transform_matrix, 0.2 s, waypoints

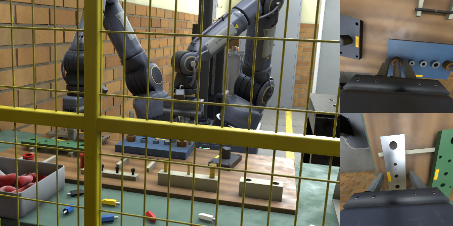R 376 -311 35, 0 1 -100, 100 0 0, 72. L 391 28 55, 0 0 -100, 0 -100 0, 37. Base. Camera 1566 296 376, -95 -25 -20, -26 96 4
right matrix: -0.003 1.000 0.000 0.376 1.000 0.003 0.005 -0.311 0.005 0.000 -1.000 0.035; gripper: 0.072
left matrix: 1.000 0.001 0.004 0.391 0.001 -1.000 -0.001 0.028 0.004 0.001 -1.000 0.055; gripper: 0.037
base: 0.000 0.000 0.000

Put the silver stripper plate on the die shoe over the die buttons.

right matrix: -0.003 1.000 0.000 0.376 1.000 0.003 -0.002 -0.311 -0.002 0.000 -1.000 0.036; gripper: 0.032
